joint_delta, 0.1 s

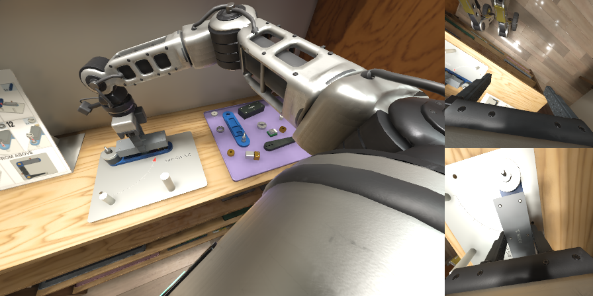R joints 96 19 -108 75 -80 77 -13, 517 -83 70, 0 0 -100, 92 -39 0, 48. L joints 3 126 27 112 135 -99 34, 300 310 353, 0 0 -100, 0 100 0, 110. Torso joints 365. Base. Head -42 50. Camera 97 -52 434, 48 -43 -77, -67 -74 0

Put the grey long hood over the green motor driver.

R499498500495500501497490 B500500500 E500500
